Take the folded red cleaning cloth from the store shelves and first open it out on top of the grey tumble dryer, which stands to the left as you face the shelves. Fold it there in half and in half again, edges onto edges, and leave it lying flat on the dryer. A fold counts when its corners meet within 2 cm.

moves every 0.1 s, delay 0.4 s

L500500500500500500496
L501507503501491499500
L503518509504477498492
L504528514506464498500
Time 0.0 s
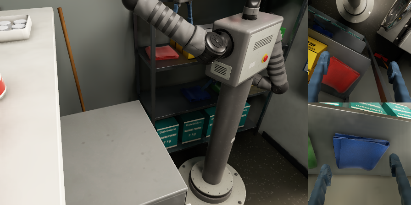C537 R604728600469588536424500435124e688676522 L538596539500600500424500435124e482548479

L505533516507457497495
L505535517508455497500
L505535517508455496496
L505535517508454497500
L505535517508454497496
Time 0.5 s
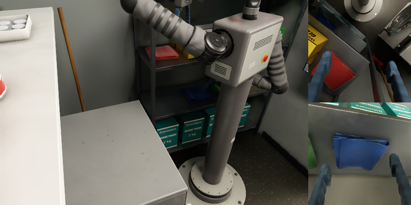C537 R604728600469588536424500435124e688676522 L539602542501600504444504417112e480551480

L504535518508454497500
L503534518509454496495
L502532519509454495500
L501529520510455494492
L500527522511456492500
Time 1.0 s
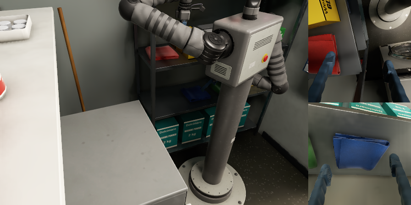C537 R604728600469588536424500435124e688676521 L540617549498599515505515401103e477560486

L499525523514458489492
L498523524516459487500
L497521525517459486492
L495519527517459485500
L494517527518459485494
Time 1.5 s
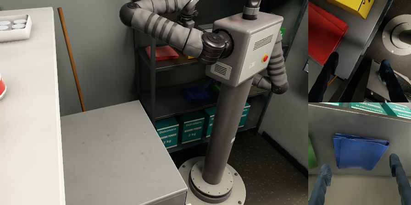C537 R604728600469588536424500435124e688676521 L541629557493597525564524427085e476568493

L493516527518461486500
L492515528518464487500
L491515530517471489500
L489515534517479492500
L488514537517485494500
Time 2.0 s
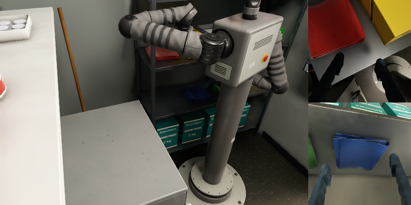C537 R604728600469588536424500435124e688676522 L539637568491590543596519481068e474582495

L486513539517488495500
L488510532514491497500e501516501
hold
hold
hold
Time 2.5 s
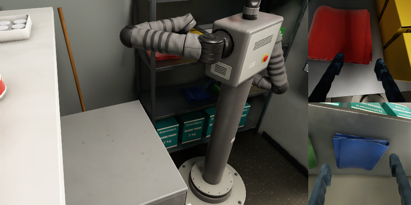C537 R604728600469588536424500435124e688676522 L535644581485579559598505518068e474594498

hold
L499502501
L498512507e501494503
L497522512e503488507
L497525512e503482509
L498522508e503482508
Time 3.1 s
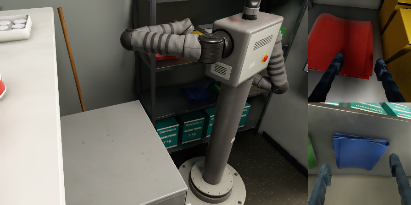C537 R604728600469588536424500435124e688676521 L532646588483573566597501525068e474598498

L499514503e502486505
hold
hold
L500501500500500499490
L500501500500500499490
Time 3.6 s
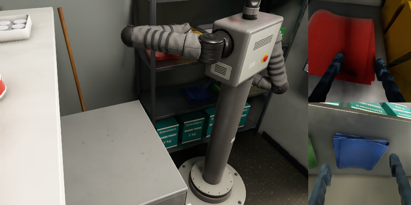C537 R604728600469588536424500435124e688676521 L531653591482573566597501525068e475593501

L500501500500500499490
hold
hold
L500501500500500500492
hold
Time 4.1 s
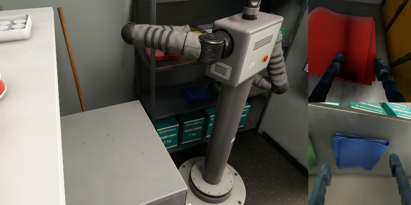C537 R604728600469588536424500435124e688676521 L531654591483573566597501525068e475591501

L500500500500500500492
hold
hold
L499501500500500500490
L496501499500500500490
L492501498500500500490
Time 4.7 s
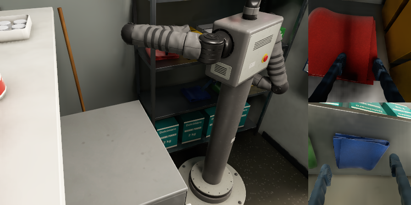C537 R604728600469588536424500435124e688676522 L531654591483573566597501525055e475592501

L489501498500500500490
L488501498500500500490
L487501498500500501490
L487501498500500501490
L491501499500500501490
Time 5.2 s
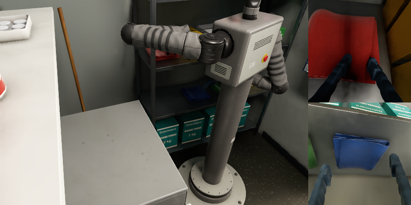C537 R604728600469588536424500435124e688676521 L530654591482573566597501525031e475592500

L495501500499500500494
L498501500499500500494
hold
hold
hold
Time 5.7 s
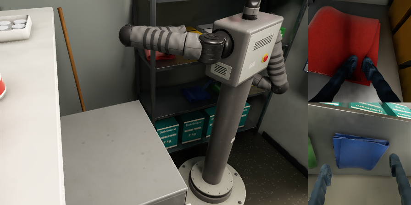C537 R604728600469588536424500435124e688676522 L525654590482573566597502525012e473592496

L502488494498495497500
L504472488496491495500
L507460482495488493490
L508455478494487492500e505464501
L510456474493485491500
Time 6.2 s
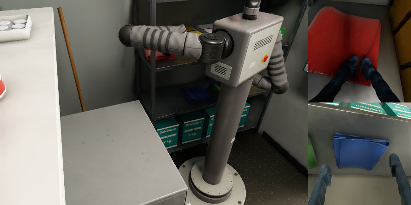C537 R604728600469588536424500435124e688676522 L525654590482573566597502525006e473592495

L511459470493483489500
L513464466492479486500
L514469461492475484500
L516473457491473482500
L517474455491472481500
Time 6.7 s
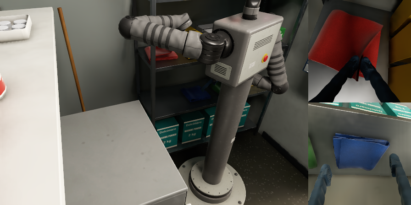C537 R604728600469588536424500435124e688676521 L527640583479579558592495539004e474581495

L514475454490471481500
L511474454490471481500
L506472454488470483500
L502470455487470484500
L497468456485470485500
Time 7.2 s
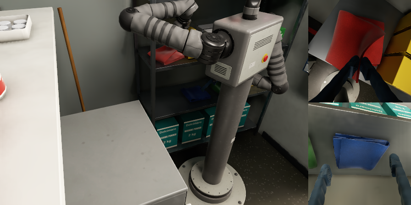C537 R604728600469588536424500435124e688676522 L533627567482589543571482568003e475573494

L494468457485470486500
L490469458485470486500
L486471459485470487500
L476477460487472490500
L465484462490475494500
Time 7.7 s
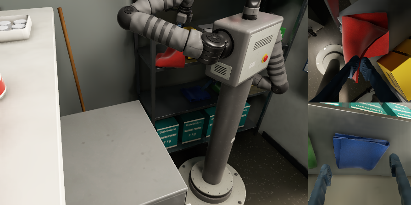C537 R604728600469588536424500435124e688676522 L536616549491597523533482593003e474570488

L453494466493479499500
L443503470496482503500
L437509473497484505500
L434513475498485506500
L432514475498485507500
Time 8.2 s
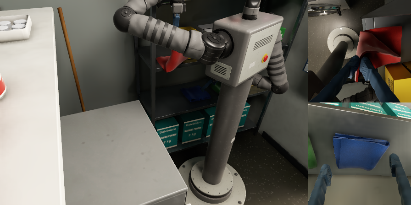C537 R604728600469588536424500435124e688676522 L528605532502600503492497600003e472569474

L432515476498486507500
L432518478499486507500
L433522481499487508500
L434527484499488509500
L434530487498489510500
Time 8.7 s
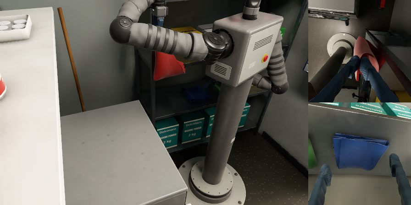C537 R604728600469588536424500435124e688676522 L504608521498600499469501595002e472572450

L435533489498489510500
L435535491498490510500
L436536491499490510500
L436536491499490510500
L437536488500490509500
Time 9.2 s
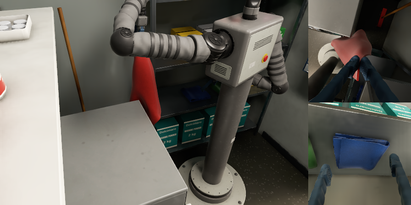C537 R604728600469588536424500435124e688676522 L477617513490599496452498588002e475578437

L437535485500490509500
L438535480501490508500
L439534477501490508500
L440534475502490507500
L440534474502490507500
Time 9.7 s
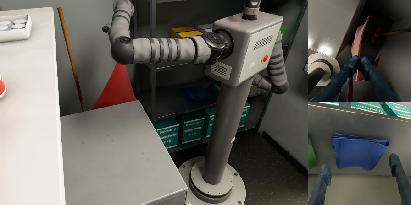C537 R604728600469588536424500435124e688676521 L451631509479597491440494580002e475584433

L441534474502490507500e502508495
L444532475501491506500
L459522482501494505500
L477512490
hold
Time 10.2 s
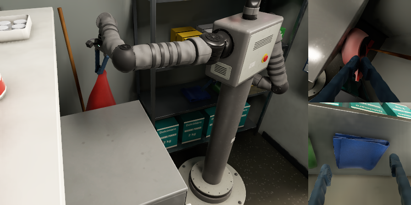C537 R604728600469588536424500435124e688676522 L427646499473596489430488570002e476590429

hold
hold
hold
hold
L500500500500499500500
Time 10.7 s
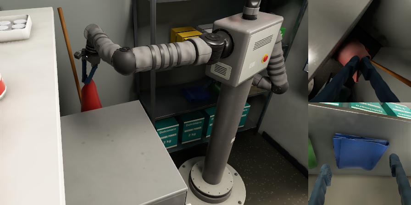C537 R604728600469588536424500435124e688676522 L412654492469594488425484564002e476592429

hold
hold
hold
hold
hold
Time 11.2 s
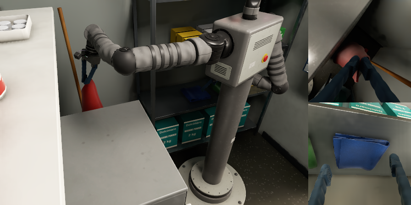C537 R604728600469588536424500435124e688676522 L412654492468594488425483564002e476592429

hold
hold
hold
hold
hold
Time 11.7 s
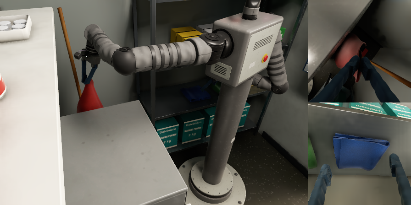C537 R604728600469588536424500435124e688676521 L412654492468594487425483564002e476592429

hold
hold
hold
hold
hold
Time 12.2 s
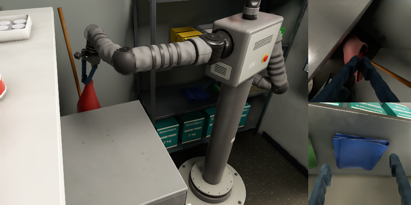C537 R604728600469588536424500435124e688676522 L412654492468594487425483564002e476592429

hold
hold
hold
hold
hold
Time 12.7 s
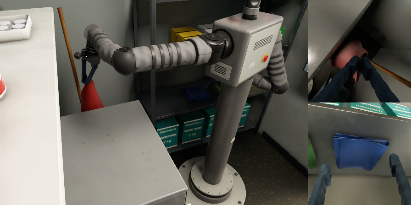C537 R604728600469588536424500435124e688676522 L412654492468594487425483564002e476592429

hold
hold
hold
hold
hold
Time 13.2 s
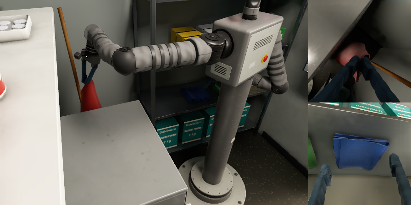C537 R604728600469588536424500435124e688676522 L412654492468594487425483564002e476592429

hold
hold
hold
hold
hold
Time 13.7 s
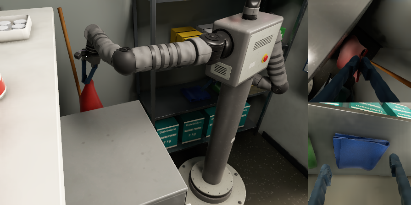C537 R604728600469588536424500435124e688676522 L412654492468594487425483564002e476592429

hold
hold
hold
hold
hold
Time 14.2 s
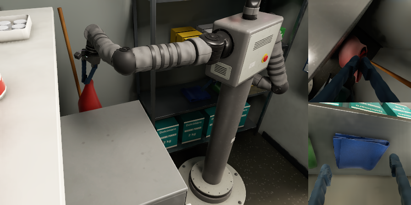C537 R604728600469588536424500435124e688676522 L412654492468594487425483564002e476592429

hold
hold
hold
hold
hold
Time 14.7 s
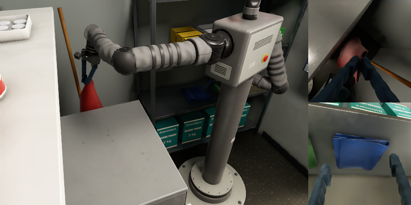C537 R604728600469588536424500435124e688676522 L412654492468594487425483564002e476592429

hold
hold
L501501497501499500500
L507510481502492500500
L515521462503484499500
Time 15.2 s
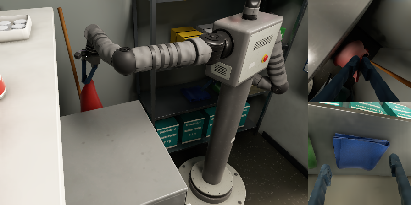C537 R604728600469588536424500435124e688676522 L412654492468594487425483564002e476592429

L520529447504478498500
L523532441504476497500
L524533439504475497500
L525532438504476497500
L525529437503480496500
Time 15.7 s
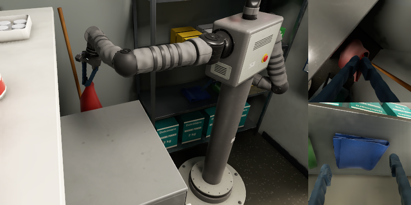C537 R604728600469588536424500435124e688676522 L414657487469594487420482558002e478593425

L526525436502486495500
L526519434500496493500e536505461
L527514433499505491500
L527510432498511490500
L528508432497514489500
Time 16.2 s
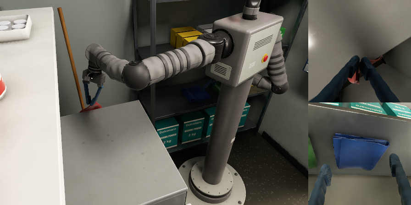C537 R604728600469588536424500435124e688676522 L423670463478596483405483528002e488596408

L528507431496515489500e537497472
L527506431496515489500e536495476
L527506431496515489500e534493479
L527505432496516488500e532490481
L526505434497521488500e531489484
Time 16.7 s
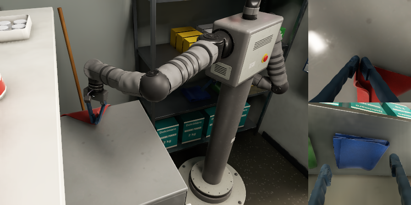C537 R604728600469588536424500435124e688676522 L434676436488598483406494533002e504597393

L525504436498527488500
L524504438500532488500
L524503439501535488500
L523503440502537487500e523486491
L523503440502537487500e520488493
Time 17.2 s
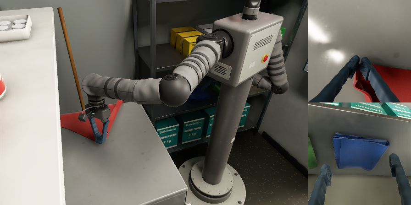C537 R604728600469588536424500435124e688676522 L446679408499598480416510553002e518594384

L523503441502537487500
L523503440502537488500
L523503441502538488500
L523503443502536488500e509492498
L516502459501526491500
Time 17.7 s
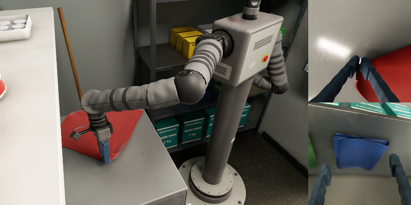C537 R604728600469588536424500435124e688676522 L455680383507598480453521586002e528588380

L509501477
hold
L501500498500502500500
hold
hold
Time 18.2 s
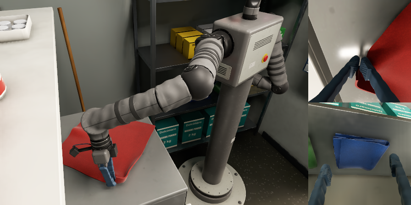C537 R604728600469588536424500435124e688676522 L465682360513597478503521598002e532584379

hold
hold
L492501489500503499500
L484501479500507499500
L478502470500509499500
